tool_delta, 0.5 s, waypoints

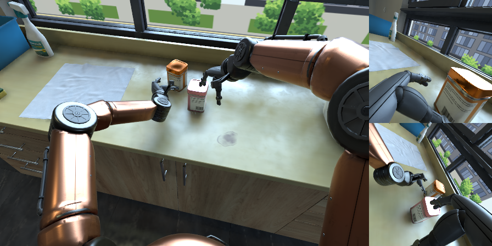R 84 438 506, -7 100 -1, -46 -2 89, 81, tips 12 -10 103, 20 90 104, 5 89 105, -8 34 55. L -75 572 717, 53 35 78, 83 0 -56, 81, tips 13 11 103, 20 -89 104, 5 -89 105, -8 -34 55. Camera 1483, 0 76 65, 100 0 0

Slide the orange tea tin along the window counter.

R500500500t500500500i500500500m500500500r500500500 L508501558t500500500i500500500m500500500r500500500
